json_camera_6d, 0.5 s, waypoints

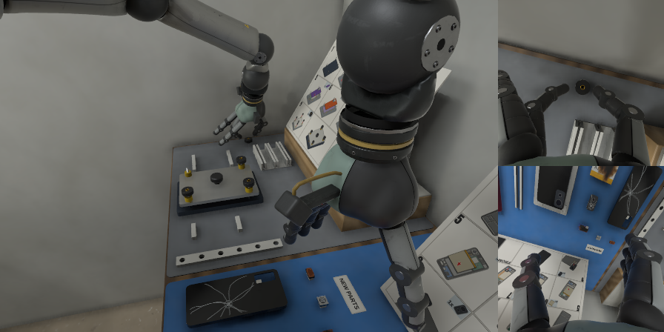R 113 108 332, 5 85 52, -57 -41 71, 126, tips 0 -75 145, 23 74 147, 0 74 147, -23 74 147. L -5 -108 990, -10 58 81, 93 -22 28, 36, tips 0 28 144, 23 -102 129, 0 -26 146, -23 -100 132. Base. Camera 464, -5 -85 -53
{"right": {"position": [0.113, 0.108, 0.332], "rotation": [-0.823, 0.330, -0.463, -0.567, -0.410, 0.715], "gripper": 0.126, "thumb": [0.000, -0.075, 0.145], "index": [0.023, 0.074, 0.147], "middle": [0.000, 0.074, 0.147], "ring": [-0.023, 0.074, 0.147]}, "left": {"position": [-0.005, -0.108, 0.990], "rotation": [-0.341, -0.780, 0.524, 0.935, -0.223, 0.276], "gripper": 0.036, "thumb": [0.000, 0.028, 0.144], "index": [0.023, -0.102, 0.129], "middle": [0.000, -0.026, 0.146], "ring": [-0.023, -0.100, 0.132]}, "base": [0.000, 0.000, 0.000]}

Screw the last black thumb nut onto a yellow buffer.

{"right": {"position": [0.113, 0.107, 0.331], "rotation": [-0.823, 0.330, -0.463, -0.567, -0.411, 0.714], "gripper": 0.126, "thumb": [0.000, -0.075, 0.145], "index": [0.023, 0.074, 0.147], "middle": [0.000, 0.074, 0.147], "ring": [-0.023, 0.074, 0.147]}, "left": {"position": [-0.002, -0.100, 0.997], "rotation": [-0.345, -0.779, 0.523, 0.934, -0.227, 0.276], "gripper": 0.037, "thumb": [0.000, 0.028, 0.145], "index": [0.023, -0.102, 0.130], "middle": [0.000, -0.026, 0.146], "ring": [-0.023, -0.104, 0.128]}, "base": [0.000, 0.000, 0.000]}
